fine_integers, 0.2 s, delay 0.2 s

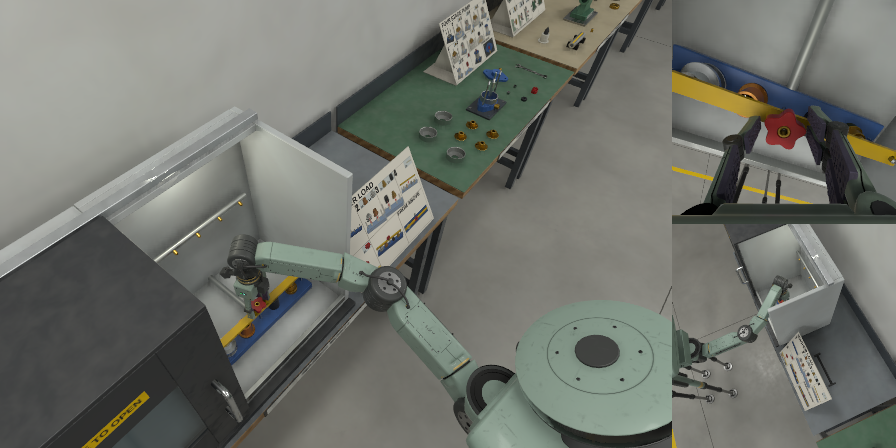R 846 213 132, 0 0 -100, 48 -88 0, 58. Base. Camera 193 490 1283, 48 -43 -76, -67 -74 0
84562,21290,13201,-30403,-7799,-20,5755,0,0,0

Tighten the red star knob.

84557,21332,13248,-23157,-21181,6,5757,2,-21,-1
